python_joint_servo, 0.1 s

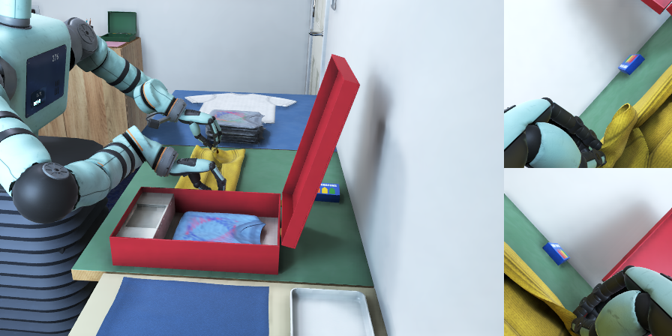R joints 62 52 -72 125 26 -101 124, 528 -118 33, 48 0 -88, 88 0 48, 0, tips 14 35 103, 18 46 105, 4 45 104. L joints 42 42 -48 134 31 -112 104, 485 122 52, 40 1 -92, -92 0 -40, 0, tips 14 -34 103, 18 -45 105, 4 -42 104. Torso joints 180. Base. Camera 663 -1020 512, -6 91 -41, 100 7 2
right.servo_j([1.079, 0.901, -1.259, 2.182, 0.458, -1.768, 2.157])
right.gripper.move(0.000)
right.move_thumb(0.014, 0.035, 0.103)
right.move_index(0.018, 0.046, 0.105)
right.move_middle(0.004, 0.045, 0.104)
left.servo_j([0.737, 0.738, -0.838, 2.339, 0.549, -1.955, 1.823])
left.gripper.move(0.000)
left.move_thumb(0.014, -0.034, 0.103)
left.move_index(0.018, -0.045, 0.105)
left.move_middle(0.004, -0.042, 0.104)
torso.move(0.180)
base.move(0.000, 0.000, 0.000)

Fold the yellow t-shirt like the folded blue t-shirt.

right.servo_j([1.054, 0.895, -1.276, 2.185, 0.387, -1.771, 2.181])
right.move_thumb(0.016, 0.059, 0.090)
right.move_index(0.016, 0.026, 0.095)
right.move_middle(0.004, 0.038, 0.100)
left.servo_j([0.698, 0.751, -0.878, 2.359, 0.459, -1.925, 1.843])
left.move_thumb(0.016, -0.060, 0.089)
left.move_index(0.016, -0.025, 0.095)
left.move_middle(0.004, -0.036, 0.100)
